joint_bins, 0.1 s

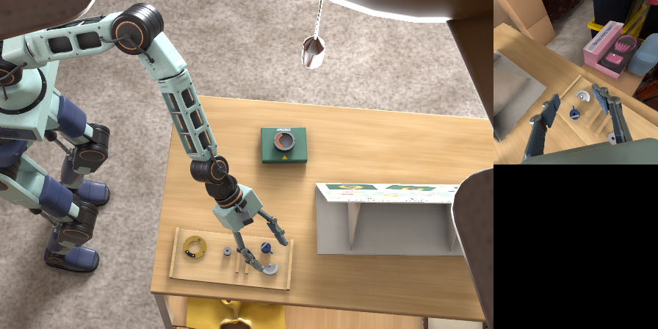R joints -6 62 -41 92 -61 -14 -80, 681 -318 896, 54 -42 -73, -61 -79 0, 77. Torso joints 405. Camera 655 -930 2807, -2 40 -92, 100 9 1

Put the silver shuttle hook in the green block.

128 129 128 127 129 128 128 142 128
